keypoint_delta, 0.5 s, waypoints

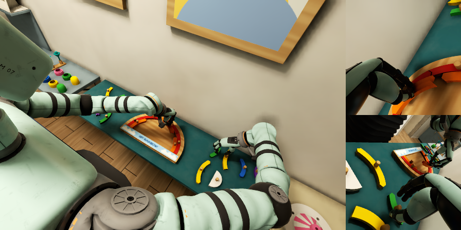R 270 649 351, 0 100 -1, -94 0 33, 27, tips 13 20 105, 20 59 106, 5 59 105. L 30 634 491, -1 100 0, -76 -1 -64, 3, tips 13 -30 105, 20 -44 106, 5 -47 105. Base. Camera 707, 6 76 65, 100 -8 0

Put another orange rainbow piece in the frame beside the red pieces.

R539515499498499488504499518t500500500i499500500m500500500 L511505499506499502498499497t501492498i499504499m500505498 B500500500
